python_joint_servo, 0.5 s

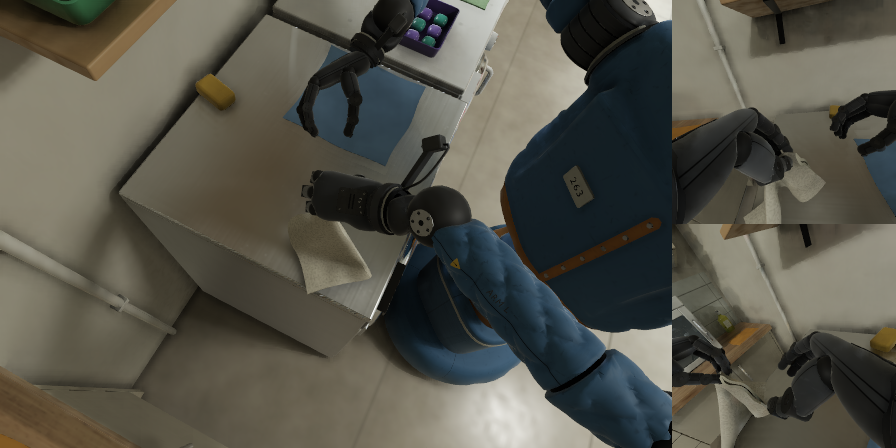R joints 109 87 -114 124 67 -18 93, 511 -288 1032, 25 82 -51, 94 -33 -7, 43, tips 17 17 124, 26 76 125, 6 76 124, -15 77 121. L joints 107 7 -99 84 74 -39 75, 552 -165 1053, -12 -46 -88, -92 39 -9, 0, tips 17 -42 121, 24 -58 124, 6 -57 124, -13 -53 121. Torso joints 338. Camera 694 107 1618, -21 -34 -92, -94 32 9
right.servo_j([1.906, 1.519, -1.995, 2.157, 1.162, -0.312, 1.625])
right.gripper.move(0.043)
right.move_thumb(0.017, 0.017, 0.124)
right.move_index(0.026, 0.076, 0.125)
right.move_middle(0.006, 0.076, 0.124)
right.move_ring(-0.015, 0.077, 0.121)
left.servo_j([1.862, 0.118, -1.732, 1.461, 1.291, -0.688, 1.311])
left.gripper.move(0.000)
left.move_thumb(0.017, -0.042, 0.121)
left.move_index(0.024, -0.058, 0.124)
left.move_middle(0.006, -0.057, 0.124)
left.move_ring(-0.013, -0.053, 0.121)
torso.move(0.338)

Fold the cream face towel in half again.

right.servo_j([1.692, 1.342, -1.895, 2.082, 0.906, -0.177, 2.043])
right.gripper.move(0.036)
right.move_thumb(0.016, 0.020, 0.123)
right.move_index(0.026, 0.074, 0.125)
right.move_middle(0.006, 0.074, 0.124)
right.move_ring(-0.015, 0.074, 0.121)
left.servo_j([1.862, 0.119, -1.731, 1.462, 1.291, -0.689, 1.312])
left.gripper.move(0.001)
left.move_thumb(0.021, -0.066, 0.109)
left.move_index(0.023, -0.040, 0.116)
left.move_middle(0.006, -0.048, 0.120)
left.move_ring(-0.013, -0.052, 0.121)
